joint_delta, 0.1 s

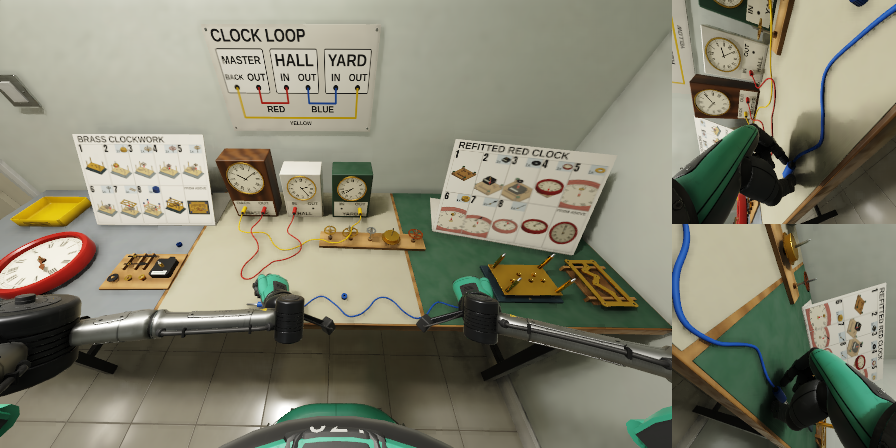R joints 38 72 -80 124 1 -81 66, 361 -348 836, -2 -56 -83, 100 -4 0, 12, tips 15 28 124, 15 66 126, 6 43 74, -10 40 66, -21 39 59. L joints 51 41 -94 117 3 -104 68, 370 185 836, 1 61 -80, -100 2 0, 7, tips 15 -31 123, 15 -62 124, 6 -44 71, -10 -40 64, -21 -39 58. Torso joints 330. Base. Head 0 42. Camera 104 0 1390, 71 0 -71, 0 -100 0

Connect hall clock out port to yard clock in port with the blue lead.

R500500500499501501500499t501500500i500499499m500501499r500500500l500500500 L500500500499500500500504t500503501i500497501m500500502r500500502l500500502 B500500500
